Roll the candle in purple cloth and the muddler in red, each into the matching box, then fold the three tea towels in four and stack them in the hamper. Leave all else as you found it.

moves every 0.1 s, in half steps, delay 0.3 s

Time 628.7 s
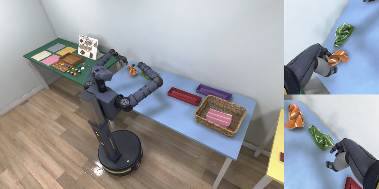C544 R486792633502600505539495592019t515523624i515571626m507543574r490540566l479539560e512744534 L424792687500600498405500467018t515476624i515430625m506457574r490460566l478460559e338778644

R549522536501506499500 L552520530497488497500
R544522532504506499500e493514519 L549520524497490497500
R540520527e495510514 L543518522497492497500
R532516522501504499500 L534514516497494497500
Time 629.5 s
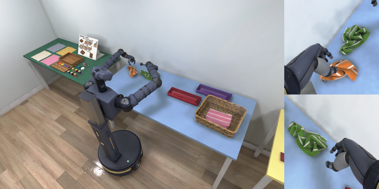C544 R506801647504600507545492589019t515523624i515571626m507543574r490540566l479539560e510752542 L445800698504600492411500454018t515476624i515430625m506457574r490460566l478460559e363776643

hold
R501500499
R501500499 L500500500
R501500499
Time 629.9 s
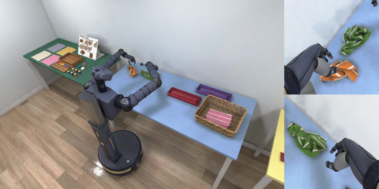C544 R506801647504600508545491589019t515523624i515571626m507543574r490540566l479539560e510752542 L445800699504600492411500454018t515476624i515430625m506457574r490460566l478460559e364775643

hold
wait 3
R503500494500502500500 L506500497 B500500502
R504500493 L507500496 B501500505
R503498491 L506498494 B502500508
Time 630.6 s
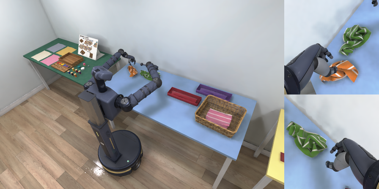C544 R507801647504600508545491589019t515523624i515571626m507543574r490540566l479539560e510752542 L445800699504600492411500454018t515476624i515430625m506457574r490460566l478460559e364775643

R504500490500502500500 L506500494500502500500 B502500510
R508500486 L511502491500504500500 B503500512
R511500480500502500500 L518500487500504500500 B503500515
R517498477500504500500 L524498484500504500500 B504500517
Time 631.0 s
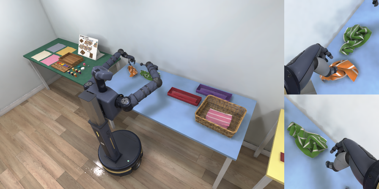C544 R506801648504600508545491589019t515523624i515571626m507543574r490540566l479539560e511752543 L444800699504600492412500452018t515476624i515430625m506457574r490460566l478460559e363775643

R519500471500506500500 L528498482500504500500 B504500518
R523500467500506500500 L534500482500506500500 B504500520
R526500464500506500500 L539500479500508500500 B504500521
R529498461500508500500 L542498477500508500500 B505500522
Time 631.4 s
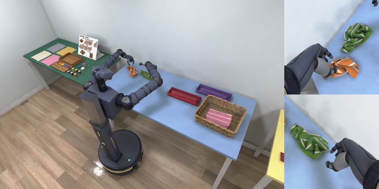C544 R503801650504600508543491590019t515523624i515571626m507543574r490540566l479539560e512752546 L440800700504600492413500451018t515476624i515430625m506457574r490460566l478460559e361776643

R530498460499508501500e519494463 L545498476500508500500e527492495 B506500523
R532500458499508501500e518494461 L546500475500508500500e527492492 B505500524
R533500457500508500500e520498459 L549502475500508500500e531494494 B505500524
R536500454500508500500e522502457 L550500474500508500500 B505500524
